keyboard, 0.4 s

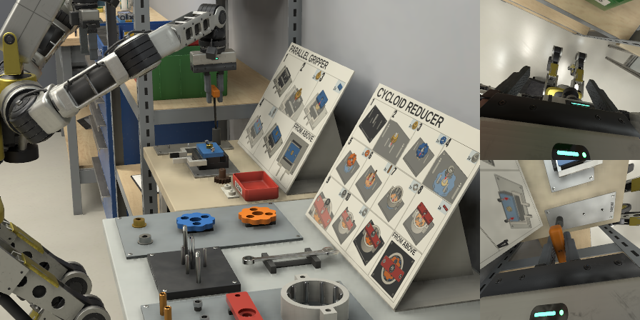R -70 451 2019, 2 100 3, -97 2 -23, 17. L -422 361 2205, 0 100 0, 38 0 -92, 110. Base. Camera 584, 0 29 96, 100 1 0

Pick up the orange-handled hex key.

R> r16 q2 x17
